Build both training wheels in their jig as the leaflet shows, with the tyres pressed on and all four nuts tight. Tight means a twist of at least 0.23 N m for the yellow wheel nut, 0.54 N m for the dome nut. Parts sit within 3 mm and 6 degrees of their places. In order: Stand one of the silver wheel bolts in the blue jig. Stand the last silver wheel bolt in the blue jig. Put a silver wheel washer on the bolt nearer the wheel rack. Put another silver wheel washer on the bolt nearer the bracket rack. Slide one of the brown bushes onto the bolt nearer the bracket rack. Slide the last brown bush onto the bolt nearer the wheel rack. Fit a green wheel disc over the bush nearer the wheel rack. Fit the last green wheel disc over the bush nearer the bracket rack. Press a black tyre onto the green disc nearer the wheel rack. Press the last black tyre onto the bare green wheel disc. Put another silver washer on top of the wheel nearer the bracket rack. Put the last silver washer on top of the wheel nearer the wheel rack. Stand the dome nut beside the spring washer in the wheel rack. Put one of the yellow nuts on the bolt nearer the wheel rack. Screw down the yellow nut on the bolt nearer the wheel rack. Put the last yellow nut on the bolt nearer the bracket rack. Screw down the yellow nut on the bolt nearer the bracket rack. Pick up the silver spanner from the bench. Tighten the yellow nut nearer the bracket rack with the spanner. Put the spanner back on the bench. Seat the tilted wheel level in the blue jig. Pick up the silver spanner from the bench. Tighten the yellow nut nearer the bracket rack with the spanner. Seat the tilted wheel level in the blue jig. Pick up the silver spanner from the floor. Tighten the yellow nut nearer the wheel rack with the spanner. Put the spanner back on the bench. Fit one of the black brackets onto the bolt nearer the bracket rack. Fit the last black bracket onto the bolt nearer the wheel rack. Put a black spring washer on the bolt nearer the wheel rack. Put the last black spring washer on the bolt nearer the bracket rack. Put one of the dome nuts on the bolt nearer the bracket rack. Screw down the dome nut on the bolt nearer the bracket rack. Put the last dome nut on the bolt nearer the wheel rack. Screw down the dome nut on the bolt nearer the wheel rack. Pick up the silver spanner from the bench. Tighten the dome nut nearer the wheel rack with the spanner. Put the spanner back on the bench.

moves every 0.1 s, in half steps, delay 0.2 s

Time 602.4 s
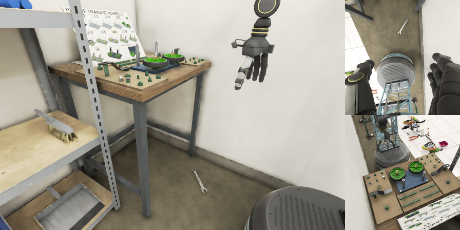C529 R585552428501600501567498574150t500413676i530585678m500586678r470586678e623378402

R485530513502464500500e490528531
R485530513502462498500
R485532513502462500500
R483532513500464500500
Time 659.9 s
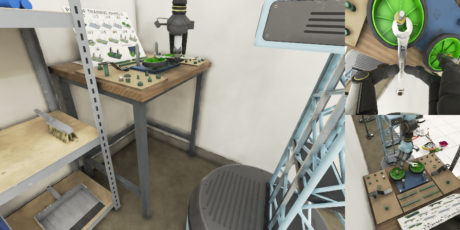C529 R509533457502599516504484599009t500481658i530595676m500514661r470595676e538357417

R500498502500498500500
hold
R500500500
hold
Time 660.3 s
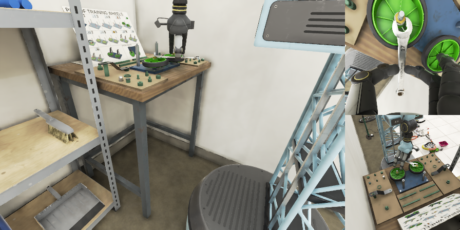C529 R509532457501599516502484599009t500481658i530595676m500514661r470595676e539356418

hold
hold
R500498498500502500500
R501498494500506500500
R502498492500508500500
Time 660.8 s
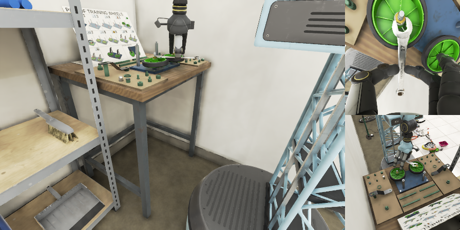C529 R509533457501599516502484599009t500481658i530595676m500514661r470595676e539356418

R499500494500506500500
R499500496
hold
hold
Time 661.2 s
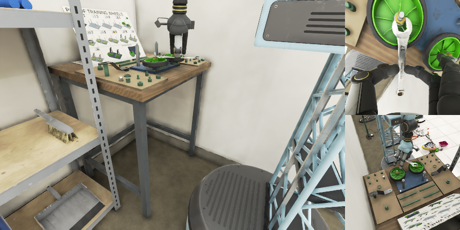C529 R509533456502599516507484598009t500481658i530595676m500514661r470595676e538356417

hold
hold
R498498500
R496498499
R494500499
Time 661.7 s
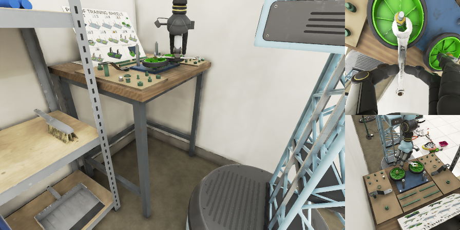C529 R509533456502599516507484598009t500481658i530595676m500514661r470595676e538356416

R494500499
hold
hold
hold
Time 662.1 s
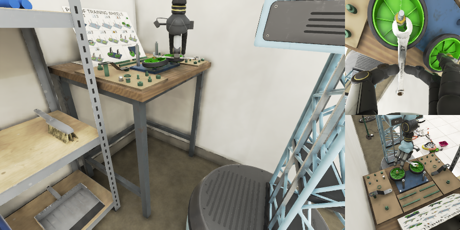C529 R508533456502599516507484598009t500481658i530595676m500514661r470595676e538356416

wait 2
R502500500
R504500499
R506500499
R506498501
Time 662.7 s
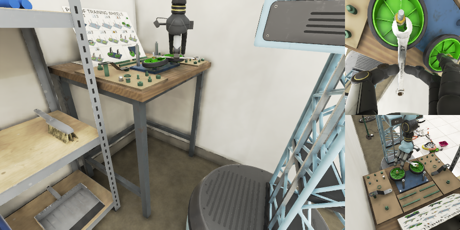C529 R508533456502599516507484598009t500481658i530595676m500514661r470595676e538356416

R504496501
hold
R500496498
hold
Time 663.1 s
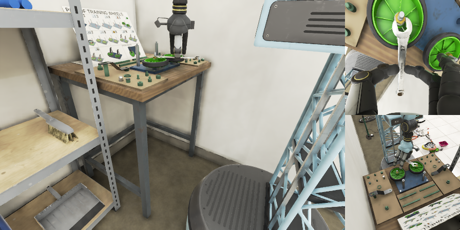C529 R509532456502599516507484598009t500481658i530595676m500514661r470595676e538356416

R500498500
hold
hold
R500498500502500500500
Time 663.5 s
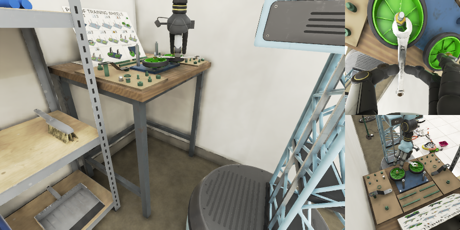C529 R509532456502599516507484598009t500481658i530595676m500513661r470595676e538356416

R500500498504500501500
R500502498506500501500
R500502498506500501500
hold
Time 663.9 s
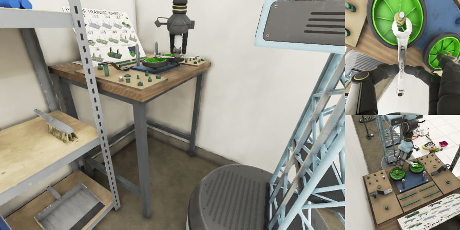C529 R509532456502598518507482598009t500481658i530595676m500514661r470595676e536356414

R500498500502500500500
hold
hold
hold
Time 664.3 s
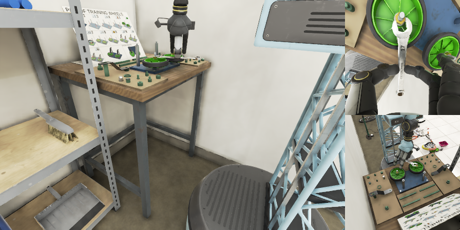C529 R509533456501598520507480598009t500481658i530595676m500514661r470595676e534356411

R502500500
hold
R504498501
R504498501
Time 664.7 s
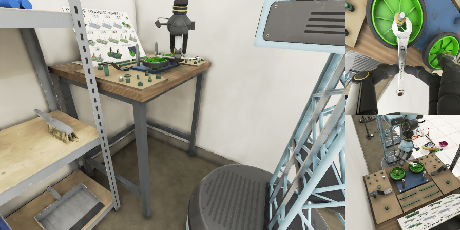C529 R509533456501598520507480598009t500481658i530595676m500514661r470595676e534356411

R504498501
hold
hold
hold
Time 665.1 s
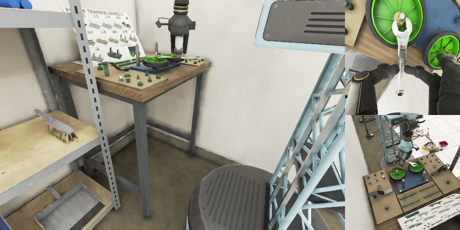C529 R510532456501598520507480598009t500481658i530595676m500514661r470595676e534356411

hold
R501498496500506500500
R500498492500510500500
hold
R501500496
hold
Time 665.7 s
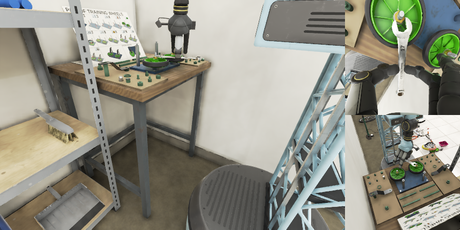C529 R510532455502598520511480597009t500481658i530595676m500514661r470595676e534356410

hold
hold
R498498500
R494498499
R492498498
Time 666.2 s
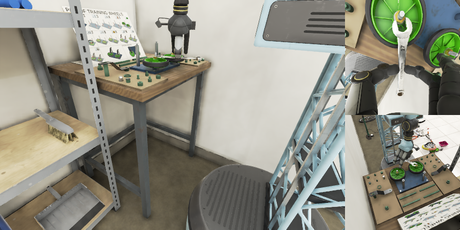C529 R510532455502598520512480597009t500481658i530595676m500514661r470595676e533356410

R494500499
R496500499
hold
hold
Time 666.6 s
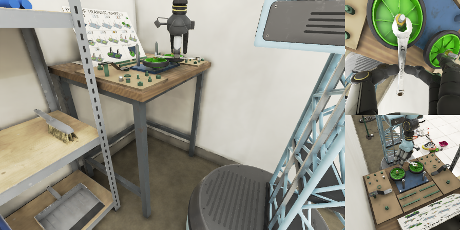C529 R509532454502598520512480597009t500481658i530595676m500514661r470595676e533356410

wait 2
R498500500
R494502499
R490502498
R490500498
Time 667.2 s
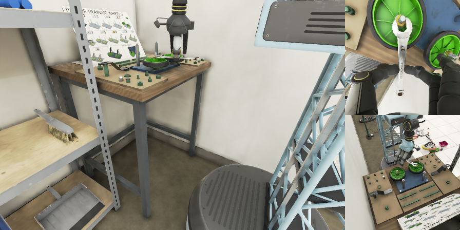C529 R508533454502598520512480597009t500481658i530595676m500514661r470595676e533356410

hold
hold
hold
hold
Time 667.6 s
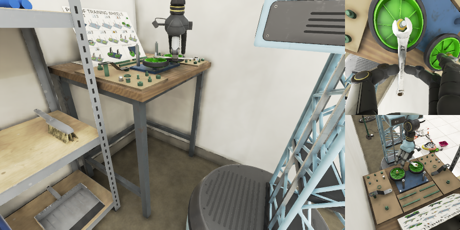C529 R507533454502598520512480597009t500481658i530595676m500514661r470595676e532357410

hold
R498500487500514500500e493500493
R495500474500528500500
R492498468500536500500
R492498470500538500500
R489498471500538500500
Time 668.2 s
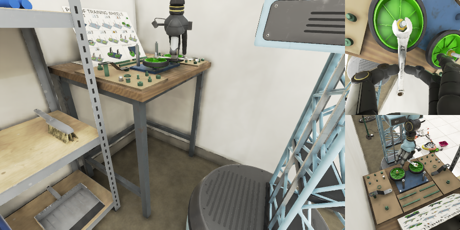C529 R506533451505598519524480595009t500481658i530595676m500514661r470595676e530357407

R487500471500536500500
R485500473500536500500e485504485
R485500474500536500500
R482500476500536500500
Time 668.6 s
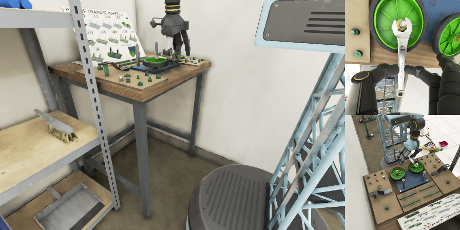C529 R504533445509598517548480586009t500481658i530595676m500514661r470595676e526357402

R480500476500536500500
R478498477500536500500
R480498480500534500500
R486498487500522500500
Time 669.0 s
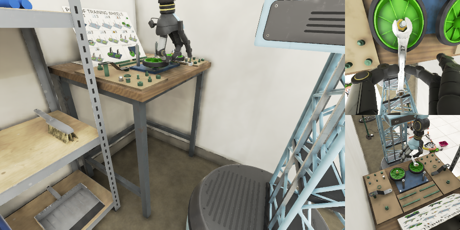C529 R501533440514598514568480570009t500481658i530595676m500514661r470595676e523358399

hold
hold
hold
hold
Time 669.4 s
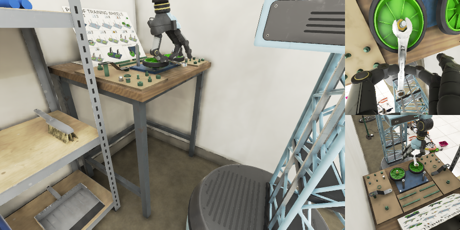C529 R499533437516598513577480560009t500481658i530595676m500514661r470595676e521359398

R491500494500514500500
R480500486500530500500
R475500483500536500500e488508498
R475500485500536500500
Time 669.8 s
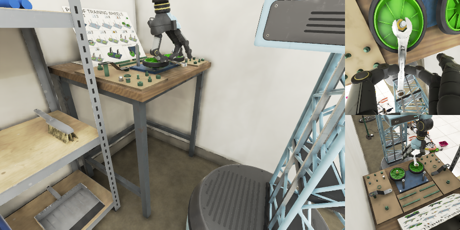C529 R498533437516598511581480556009t500481658i530595676m500514661r470595676e520359397

R474500489500536500500
R472500488500538500500
R471498490500538500500
R471498492500536502500
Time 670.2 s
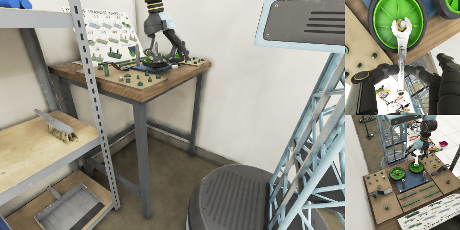C529 R492533433519598507592480533009t500481658i530595676m500514661r470595676e517361396

R469498494500536502500
R468498496500538500500
R468498498500538500500
R471498500500534500500
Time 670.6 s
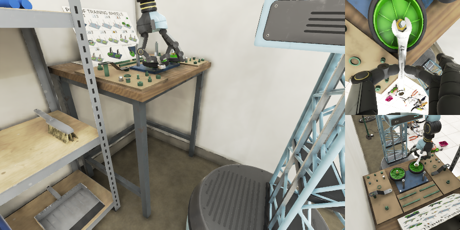C529 R486533432520598502598480508009t500481658i530595676m500514661r470595676e514363396

R482500500500522500500
hold
hold
hold
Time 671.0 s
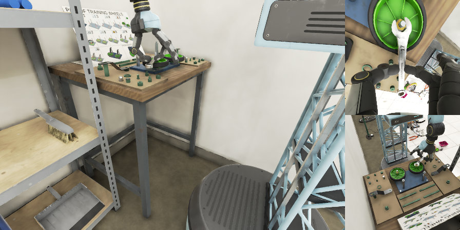C529 R482533431520598498597479488009t500481658i530595676m500514661r470595676e512365395

R500498500
hold
hold
R491500502500510502500
R485500503500520500500
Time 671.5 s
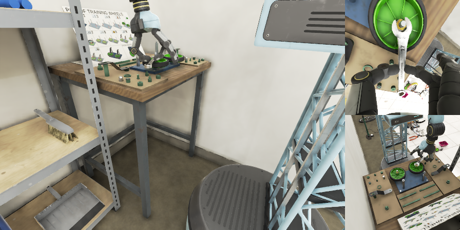C529 R482533431520598498597480489009t500481658i530595676m500514661r470595676e512365395

R479500504500526500500
R479498504500524500500e483512484
R480498506500524500500e477514475
R480498506502524500500e475514473
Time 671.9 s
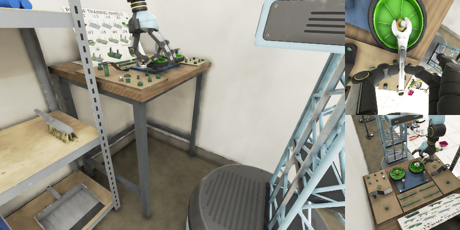C529 R478533432519598494594480474009t500481658i530595676m500514661r470595676e510367395

R487498505502516500500
hold
hold
hold
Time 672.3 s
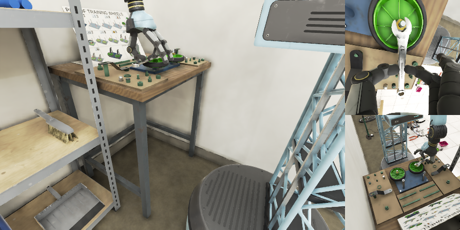C529 R475533432519598493591480464009t500481658i530595676m500514661r470595676e506368391

hold
R493500505500510500500e488508487
R487500505500518500500e480514480
R489500506500516500500
R495498503
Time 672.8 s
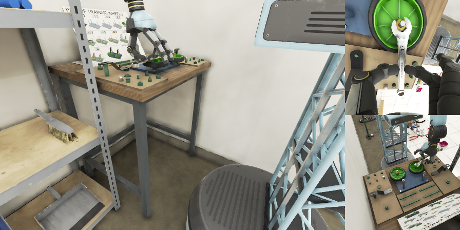C529 R475533433518598492590480460009t500481658i530595676m500514661r470595676e505370390

hold
hold
hold
R493498505500510500500e489508485
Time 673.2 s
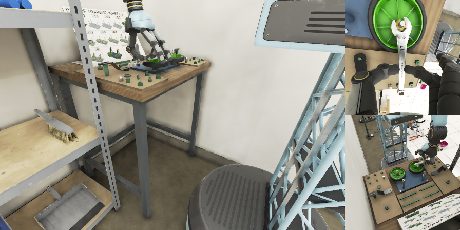C529 R474533433518598491588480456009t500481658i530595676m500514661r470595676e504370389

R486498507500518500500e478516477
R486500507500516500500t500507496m500486491
hold
hold
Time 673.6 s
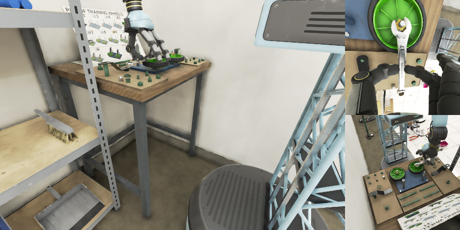C529 R472533434517598489584480449009t500481658i530595676m500514661r470595676e501372386

hold
R493498505502510500500e489508485
R488498508502518500500e480516478
R488498508500516500500
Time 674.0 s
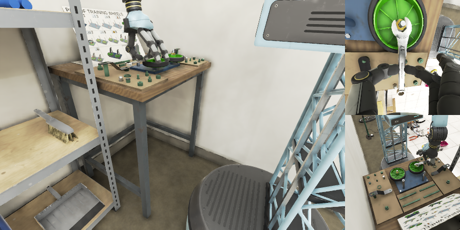C529 R471533434516598489582480447009t500481658i530595676m500514661r470595676e501373386

hold
hold
hold
R493500505500510500500
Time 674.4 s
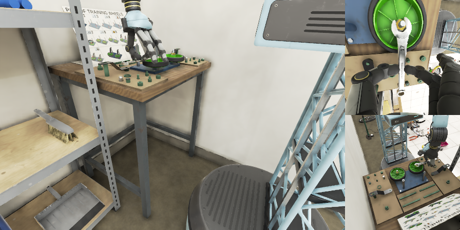C529 R470533435516598488578480441009t500481658i530595676m500514661r470595676e499374384

R488500510500518500500e486514487
hold
R495498503502506498500
hold
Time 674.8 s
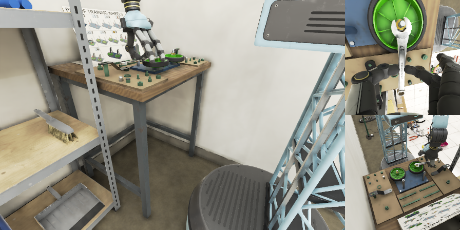C529 R468533436515598487574480435009t500481658i530595676m500514661r470595676e497376383

hold
R500500502500500500500
hold
hold
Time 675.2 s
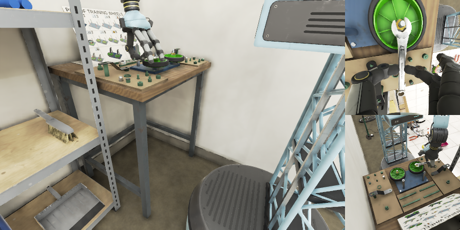C529 R468533436515598487573480435009t500481658i530595676m500514661r470595676e497376382

R494498507500510500500e490510490
R490498510500518500500e479518482
R490500510500516500500
hold
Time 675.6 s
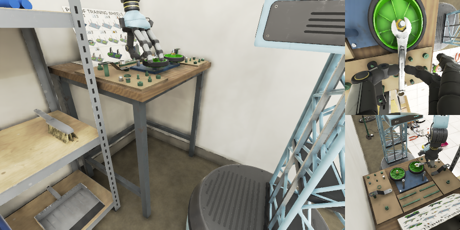C529 R467533437514598486569480431009t500481658i530595676m500514661r470595676e495378381

R500498502
hold
hold
hold
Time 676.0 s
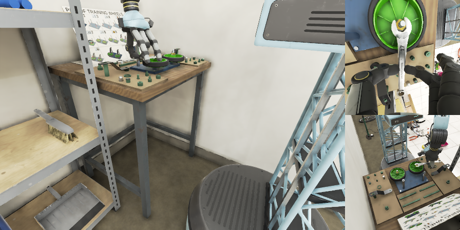C529 R466533438514598485567480429009t500481658i530595676m500514661r470595676e494379380

R497496505498508502500
R492492511493514505500
R494492511493512505500
hold
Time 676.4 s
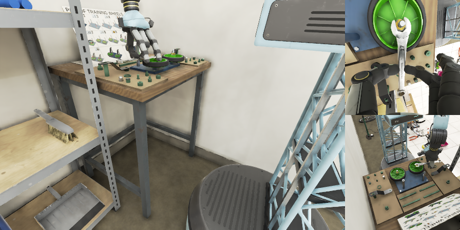C529 R466532438512598483564479426009t500481658i530595676m500514661r470595676e494379382

hold
hold
R497498505500508500500e492510490
R492498509500514500500
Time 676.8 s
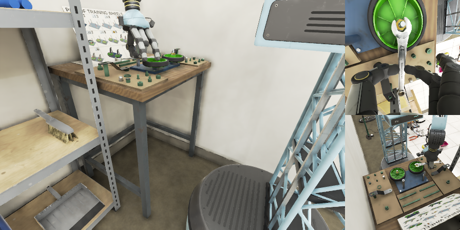C529 R465532439510598481563479425009t500481658i530595676m500514661r470595676e495378384

R492500509500512500500
hold
hold
hold
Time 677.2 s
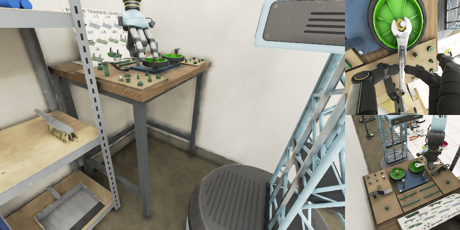C529 R464532440509598480557479421009t500481658i530595676m500514661r470595676e493380383

R496498507500508498500e490510490
R494498511500514498500
R494500509502512500500e490512490
hold
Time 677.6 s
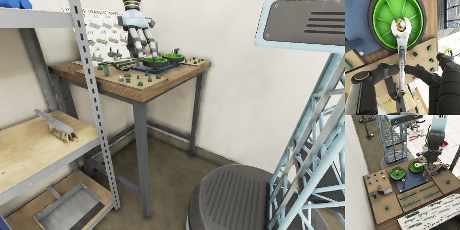C529 R464532441509598480554478418009t500481658i530595676m500514661r470595676e492382382

R500498502500502500500
hold
hold
hold
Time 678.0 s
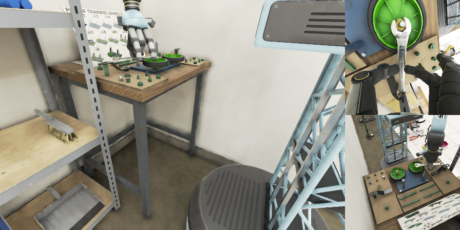C529 R463532442508598479552479417009t500481658i530595676m500514661r470595676e492382381

R496500507500508500500e493508494
R493500513500514500500
R496500511500512500500
hold
R499498504502502500500
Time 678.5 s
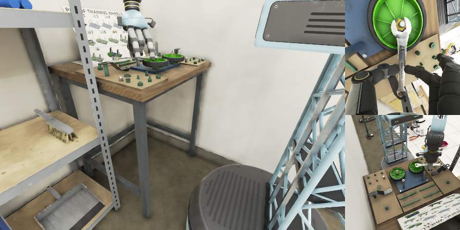C529 R462532443506598479547478414009t500481658i530595676m500514661r470595676e490384381

hold
R500498502
hold
hold
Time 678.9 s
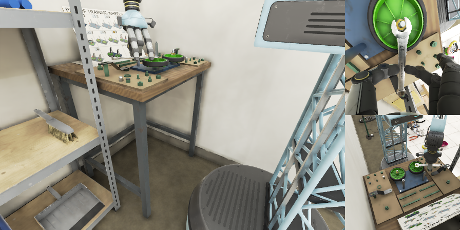C529 R462532443506598479546479414009t500481658i530595676m500514661r470595676e490384381

R498498508500508500500e489512492
R495500513500514500500
R496500511500512500500
R499498506500506500500
R499498504
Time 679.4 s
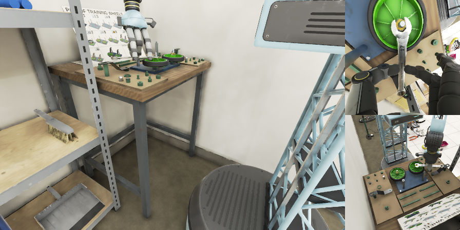C529 R462532444505598479540479411009t500481658i530595676m500514661r470595676e489385380

hold
hold
hold
R498498508500508500500e487516485
R495498513500516500500e478526479
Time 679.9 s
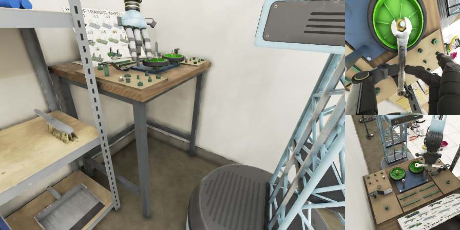C529 R462532444504598479540479411009t500481658i530595676m500514661r470595676e489386380

hold
hold
hold
R499498506502506498500e490514488
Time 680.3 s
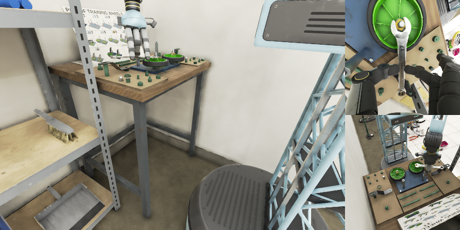C529 R461532446503598478534478408009t500481658i530595676m500514661r470595676e486389378

R498498510502510498500e482524478
hold
R499500506500504500500
hold
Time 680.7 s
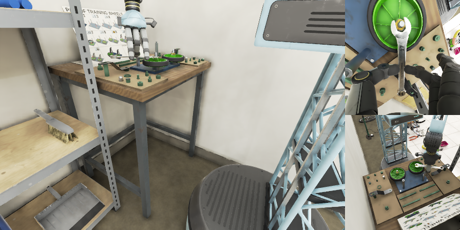C529 R461532446503598479530479407010t500481658i530595676m500514661r470595676e484392375

hold
R500498502
hold
hold
R503498495500490500500
